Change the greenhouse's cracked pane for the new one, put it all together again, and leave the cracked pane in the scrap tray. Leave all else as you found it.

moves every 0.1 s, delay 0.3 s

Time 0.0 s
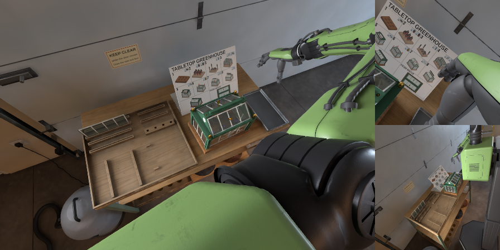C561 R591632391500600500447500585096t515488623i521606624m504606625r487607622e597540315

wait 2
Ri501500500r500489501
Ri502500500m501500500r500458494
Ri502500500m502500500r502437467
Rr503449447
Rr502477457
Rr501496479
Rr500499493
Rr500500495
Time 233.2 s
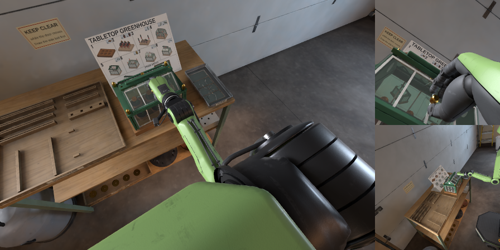C561 R466633364466578553460437567021t515529624i524565626m506565625r490539563e532629264

R508481486
R512474480497500499500
R513474478493500496500
R513479479490500494500
R512482480489500493500
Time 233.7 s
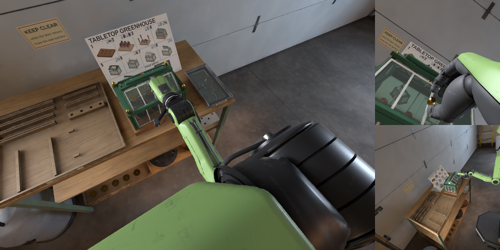C561 R468628360466578552460438568022t515529624i523566626m506566625r490540566e534629262

R511483480488500493500
R511482480488500493500
R510484482489500494500
R508487486491500495500
R505492490494500496500
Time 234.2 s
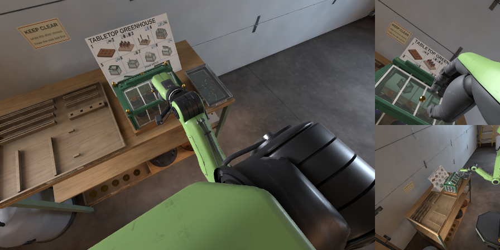C561 R475617349476590537455456578022t515528624i523566626m506566625r490540566e532629266

R502496496497500498500
hold
hold
hold
hold
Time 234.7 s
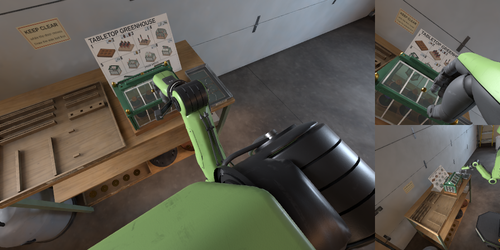C561 R479613343482595527452468582022t515528624i523566626m506566625r490540566e529628270

hold
hold
hold
hold
hold
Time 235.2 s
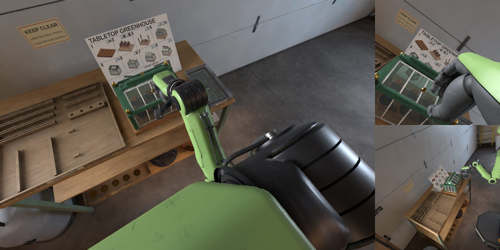C561 R478613343482595527452468582022t515528624i523566626m506566625r490540566e529628270

hold
hold
hold
hold
hold
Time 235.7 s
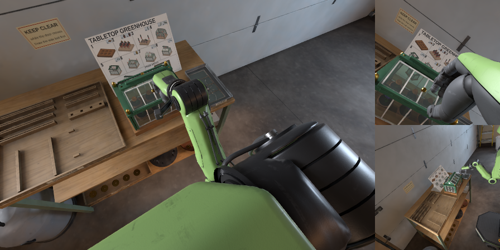C561 R478613343482595527452468582022t515528624i523566626m506566625r490540566e529628270

done
